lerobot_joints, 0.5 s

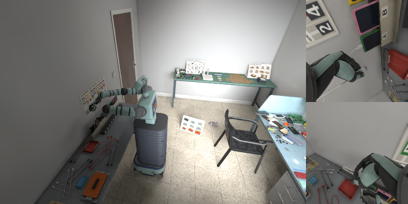R joints 105 1 -51 45 90 -65 90, 540 280 1193, -21 69 -70, 98 19 -11, 0, tips 14 34 90, 16 45 91, 5 38 54. L joints 104 39 -118 98 88 -121 106, 550 257 996, 1 91 -42, -100 1 0, 2, tips 13 -30 104, 16 -46 105, 4 -45 105. Torso joints 276. Base. Camera -353 1381 2147, 18 -81 -55, -98 -21 -1
{"right_j1.pos": 104.8, "right_j2.pos": 0.6, "right_j3.pos": -51.0, "right_j4.pos": 44.7, "right_j5.pos": 89.6, "right_j6.pos": -64.6, "right_j7.pos": 89.6, "right_grip.pos": 0, "right_thumb_x.pos": 14.3, "right_thumb_y.pos": 34.4, "right_thumb_z.pos": 90.4, "right_index_x.pos": 16.0, "right_index_y.pos": 45.4, "right_index_z.pos": 91.4, "right_middle_x.pos": 5.5, "right_middle_y.pos": 37.8, "right_middle_z.pos": 53.9, "left_j1.pos": 104.1, "left_j2.pos": 39.0, "left_j3.pos": -117.7, "left_j4.pos": 97.7, "left_j5.pos": 88.1, "left_j6.pos": -120.6, "left_j7.pos": 106.1, "left_grip.pos": 3, "left_thumb_x.pos": 13.4, "left_thumb_y.pos": -30.4, "left_thumb_z.pos": 104.0, "left_index_x.pos": 16.4, "left_index_y.pos": -45.7, "left_index_z.pos": 104.7, "left_middle_x.pos": 4.3, "left_middle_y.pos": -44.7, "left_middle_z.pos": 105.1, "t1.pos": 275.9, "forward.pos": 0.0, "left.pos": 0.0, "turn_left.pos": 0.0}

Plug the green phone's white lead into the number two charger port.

{"right_j1.pos": 93.5, "right_j2.pos": 15.3, "right_j3.pos": -51.9, "right_j4.pos": 67.5, "right_j5.pos": 87.9, "right_j6.pos": -67.4, "right_j7.pos": 95.1, "right_grip.pos": 0, "right_thumb_x.pos": 14.9, "right_thumb_y.pos": 38.6, "right_thumb_z.pos": 88.8, "right_index_x.pos": 16.6, "right_index_y.pos": 42.0, "right_index_z.pos": 89.6, "right_middle_x.pos": 5.5, "right_middle_y.pos": 37.9, "right_middle_z.pos": 53.8, "left_j1.pos": 103.0, "left_j2.pos": 25.2, "left_j3.pos": -114.8, "left_j4.pos": 86.7, "left_j5.pos": 95.0, "left_j6.pos": -123.7, "left_j7.pos": 106.1, "left_grip.pos": 0, "left_thumb_x.pos": 16.0, "left_thumb_y.pos": -52.7, "left_thumb_z.pos": 93.6, "left_index_x.pos": 16.5, "left_index_y.pos": -30.7, "left_index_z.pos": 97.8, "left_middle_x.pos": 4.3, "left_middle_y.pos": -36.9, "left_middle_z.pos": 100.7, "t1.pos": 275.9, "forward.pos": 0.0, "left.pos": 0.0, "turn_left.pos": 0.0}
